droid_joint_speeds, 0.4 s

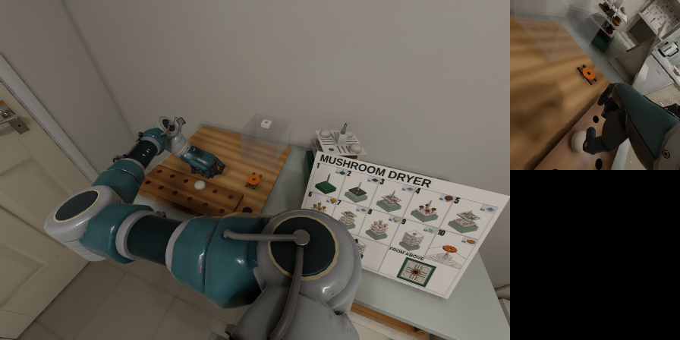R joints 77 -8 91 77 -116 -87 95, 429 -480 84, -1 -1 -100, -95 -31 1, 30, tips 16 16 107, 16 78 107, 6 43 74, -10 40 66, -22 39 60. Torso joints 739. Base. Head -68 45. Camera 85 -79 612, 26 -65 -71, -93 -37 0

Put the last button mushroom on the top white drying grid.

[0.00, 0.00, 0.05, -0.27, 0.00, -0.15, 0.37, 0.69, 0.000, 0.000, 0.000, 0.000, 0.000, 0.000, 0.000, 0.000, 0.000, 0.000, 0.000, 0.000, 0.000, 0.000, 0.000, 0.003, 0.000, 0.000, 0.000, 0.00, 0.00]
